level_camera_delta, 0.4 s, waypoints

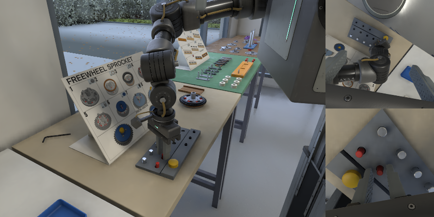R 2 447 563, 0 100 0, -58 0 82, 23. L 90 13 565, 0 100 0, -19 0 -98, 110. Base. Camera 1358, 0 45 89, 100 0 0

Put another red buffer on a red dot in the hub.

R500500500500500500477 L500500500 B500500500
